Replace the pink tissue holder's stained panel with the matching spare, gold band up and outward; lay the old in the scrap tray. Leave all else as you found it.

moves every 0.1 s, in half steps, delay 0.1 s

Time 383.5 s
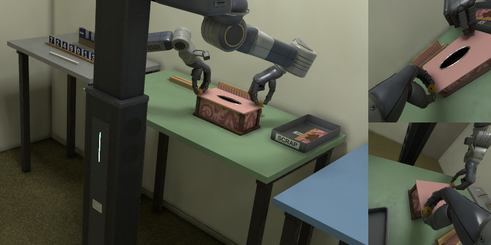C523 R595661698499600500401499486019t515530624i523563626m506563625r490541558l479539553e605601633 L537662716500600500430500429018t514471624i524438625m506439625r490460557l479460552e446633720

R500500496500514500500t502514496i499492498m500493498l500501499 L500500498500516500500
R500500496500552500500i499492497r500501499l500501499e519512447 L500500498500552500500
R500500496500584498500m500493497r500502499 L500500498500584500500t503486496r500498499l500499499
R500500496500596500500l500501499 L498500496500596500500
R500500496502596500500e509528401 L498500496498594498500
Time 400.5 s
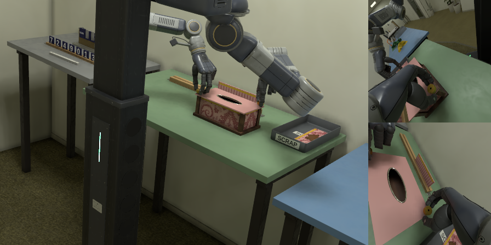C523 R595662697500600498493502600029t515525624i524569625m506570625r490541558l478541552e605615595 L537662716500600500433500574031t515476624i524430625m506430625r490459560l478460554e446603741

R502496502504410502500r500499506l501499505 L498500498500412500500
R500496502504412502500t500499500l500500503 L498498496498412500500r500500504e450548459
R498496500502412502500r500499505l500500503 L498498496498412500500r500500502l500500502e465582442
R498498498502410500500t500503500i500497500m500498500l501499503 L500498500500410500500t500498500i500502500m500502500r500500502
R500498500502408500500t500505500i500494500m500495500 L500500500502408502500t500496500i500505500m500505500
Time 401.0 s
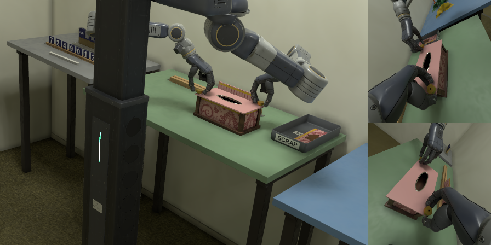C523 R595662698499600500427500568031t515524624i524570626m506570625r490540565l478540558e608610604 L537662716500600499400500510032t515477624i524430625m506430625r490460565l478461559e435612732

R500500500500406500500 L500500500502404502500
R500500498500404500500t500505500i500496500m500495500 L500500502502402500500t500497500i500505500m500505500
R500498498500404500500t500502500m500499500e478462603 L498500502502404500500t500497500i500504500m500504500
R500498498500434500500t500506499i499497499m500498499r500500498l500500499 L498500498500434502500t500500501
Rt500511497i499495498m500496498r500500497l500500497 Lt501496499i499502499m500501499r500500499
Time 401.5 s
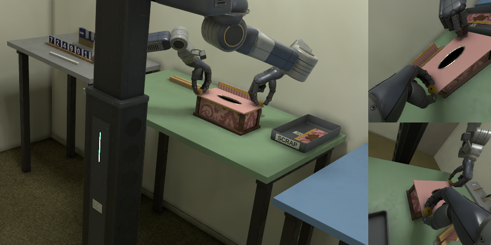C523 R595661698499600500401499489021t516528625i524564626m506565625r490540566l479539559e606603630 L537661716501600499428500431021t515473624i524437626m506436626r490460566l478461559e443634717

R500500496500528498500t500515495i499493497m500494497r500500497 L498502498502528502500t501490497i499504498m500504497r500500497l501500498
R498500496500572498500i499493498r500500497l501501497e522522425 L498502498502572502500t502485496i499506498m500507497
R498498496500594498500t501514496i499492498m499492498r500500497 L496500498502594500500t501487497i499505499m500505498r500500497l501499497
R500498498500598500500r500500497l501501498 L496500498500598500500t500487496m500506498r500500497
R500498498502596500500t503514496r500500497l500500498e503532406 L496500498498596500500i499506498r500500497l500500498
